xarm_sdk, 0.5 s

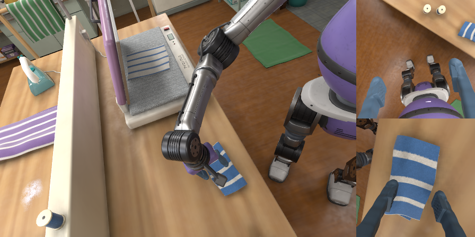R 482 -382 50, -25 20 -95, 73 -60 -32, 56. L 511 -53 392, 0 0 -100, 0 -100 0, 100. Camera 700 -249 657, -45 -42 -79, -46 87 -20
right.set_servo_cartesian([481.5, -381.9, 50.1, -161.4, 0.0, 50.8])
right.set_gripper_position(475)
left.set_servo_cartesian([511.1, -53.3, 391.6, -180.0, 0.0, 0.1])
left.set_gripper_position(850)

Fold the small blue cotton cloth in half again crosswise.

right.set_servo_cartesian([453.4, -372.0, 61.5, -179.2, 0.0, 54.3])
left.set_servo_cartesian([511.2, -53.3, 391.5, -180.0, 0.0, 0.1])
